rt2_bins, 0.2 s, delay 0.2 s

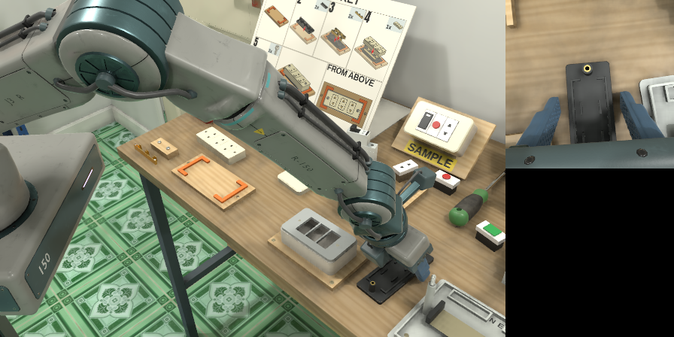R 712 12 18, 35 28 -89, 66 -75 2, 65. Camera 551 -530 636, -10 79 -61, 99 5 -9

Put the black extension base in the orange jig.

0 128 128 129 128 128 128 156
